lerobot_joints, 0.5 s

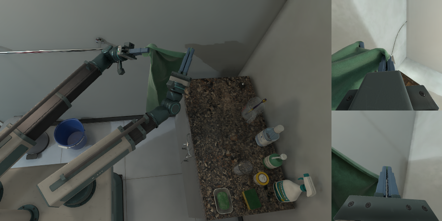R joints 56 39 38 144 -43 34, 493 -658 1428, 74 -38 56, -55 -82 15, 3. L joints -41 173 168 124 -83 -36, 503 -485 1429, -45 -70 56, -18 68 71, 3. Torso joints 808. Camera -75 -443 2075, 43 -12 -90, -12 -99 7
{"right_j1.pos": 56.0, "right_j2.pos": 38.7, "right_j3.pos": 37.7, "right_j4.pos": 144.5, "right_j5.pos": -43.1, "right_j6.pos": 33.6, "right_grip.pos": 3, "left_j1.pos": -41.1, "left_j2.pos": 172.5, "left_j3.pos": 168.1, "left_j4.pos": 124.4, "left_j5.pos": -82.9, "left_j6.pos": -36.0, "left_grip.pos": 4, "t1.pos": 807.6}

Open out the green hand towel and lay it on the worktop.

{"right_j1.pos": 58.3, "right_j2.pos": 44.3, "right_j3.pos": 43.3, "right_j4.pos": 144.7, "right_j5.pos": -43.2, "right_j6.pos": 34.2, "right_grip.pos": 1, "left_j1.pos": -42.4, "left_j2.pos": 178.4, "left_j3.pos": 174.0, "left_j4.pos": 124.5, "left_j5.pos": -86.0, "left_j6.pos": -20.2, "left_grip.pos": 0, "t1.pos": 807.6}
